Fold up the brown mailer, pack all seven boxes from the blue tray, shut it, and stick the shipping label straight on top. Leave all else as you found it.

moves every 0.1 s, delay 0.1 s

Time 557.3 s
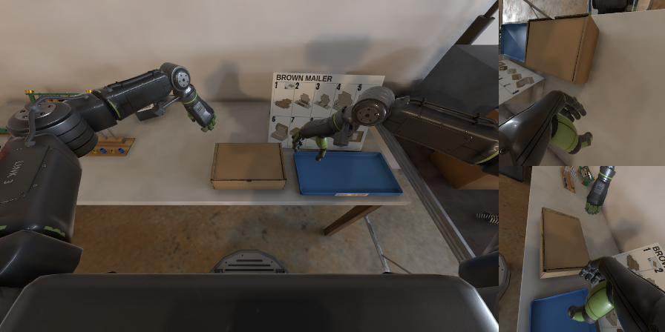C555 R549607338509599494421511560060t515510625i522584625m504585625r487584621l473587609e621553278 L447616384466578552426443537033t515477624i521429625m504429625r488428621l473426609e409554308 E500555

R529497504500485499500e504497494 L480503502508507513500
R528497503499486499500 L480504502507507513500e495495498
R527497503499486499500 L479506502507506513500
R524498503500488499500 L479506503508506513500
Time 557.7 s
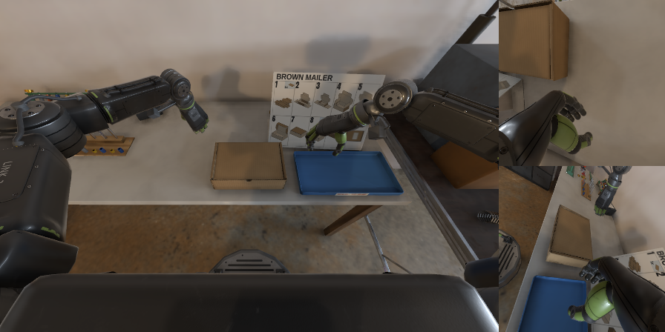C555 R563605340512599495409513539060t515510625i522584625m504585625r487584621l473587609e623552274 L437617386456562565445424535033t515477624i521429625m504429625r488428621l473426609e405552306 E500555

R519499502500490499500 L478509501507507514500
R512498501499493499500 L478508501507507514500
R505498500 L478507502507507513500
L478507502507506512500
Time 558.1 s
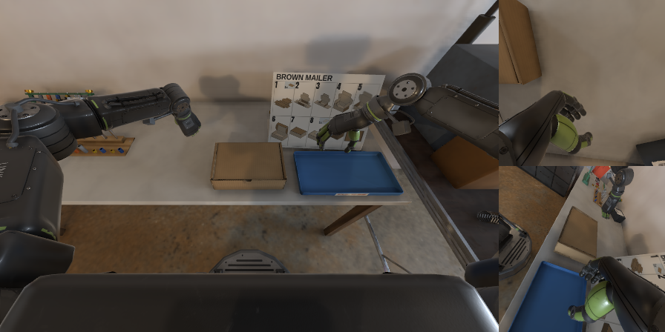C555 R570605341513599496405513527060t515510625i522584625m504585625r487584621l473587609e623552274 L427620388453544576466411531033t515477624i521429625m504429625r488428621l473426609e402553304 E500555

R500499499 L479507502507506512500
L482506502507506511500
L486505501505504509500
L490503500503503506500
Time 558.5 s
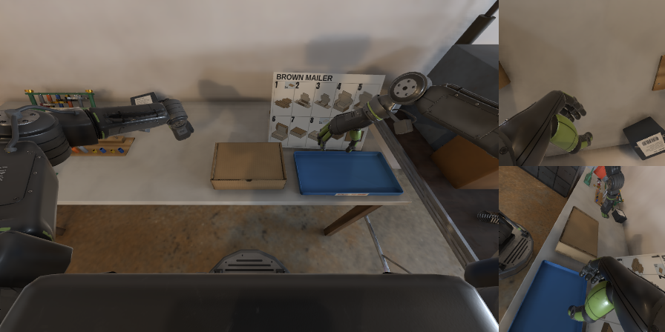C555 R571605342513599496405514527060t515510625i522584625m504585625r487584621l473587609e623552274 L419623390454528584484404523033t515477624i521429625m504429625r488428621l473426609e400555302 E500555

L495501500
hold
L500499499
hold
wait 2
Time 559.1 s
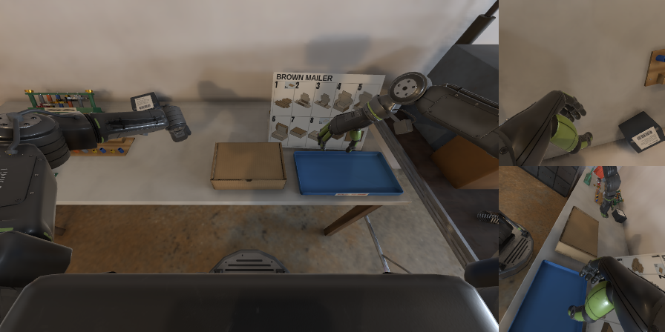C555 R571605341513599496405514527060t515510625i522584625m504585625r487584621l473587609e623552274 L417624390454525585488403522033t515477624i521429625m504429625r488428621l473426609e400555302 E500555

R499499500
hold
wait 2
B502505500
B508516500
